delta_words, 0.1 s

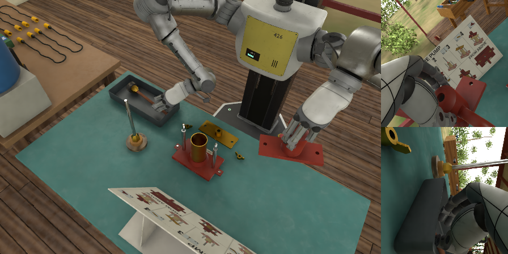R -126 839 771, -67 67 32, -58 -21 -79, 23, tips 15 31 134, 25 71 135, 7 70 135, -11 44 69. L 266 522 382, 0 100 0, 72 0 69, 43, tips 14 -21 134, 26 -80 136, 7 -80 136, -11 -47 60. Base. Camera 878, 1 79 61, 100 -1 0

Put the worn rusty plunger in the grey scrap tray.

R up 1 open 1t500500501i500500500m500500500r500500501 L up 4 away 1 tipaway 0 close 15t505464488i497519496m500516495r500501500 B500500500
